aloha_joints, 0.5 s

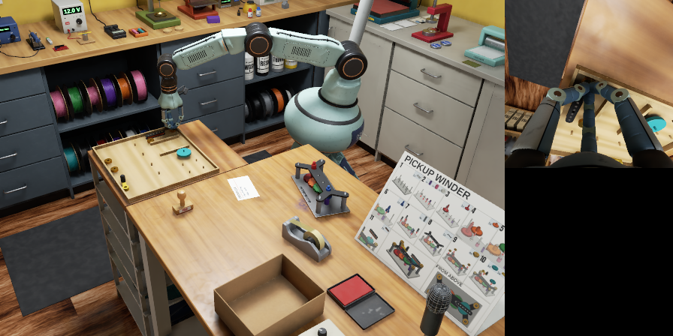R joints 143 76 43 6 69 -111, -594 -418 837, 0 0 -100, 82 -57 0, 0, tips 0 -6 147, 6 4 147, -6 4 147. Torso joints 233. Base. Camera 527 -1807 1824, -40 73 -56, 88 48 1
[2.495, 1.330, 0.747, 0.108, 1.200, -1.931, 0.00, 0.000, -0.006, 0.147, 0.006, 0.004, 0.147, -0.006, 0.004, 0.147, 0.233, 0.000, 0.000, 0.000]

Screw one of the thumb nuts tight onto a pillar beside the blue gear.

[2.496, 1.336, 0.747, 0.108, 1.194, -1.932, 0.00, 0.000, 0.003, 0.141, -0.006, -0.004, 0.140, 0.006, -0.003, 0.139, 0.233, 0.000, 0.000, 0.000]
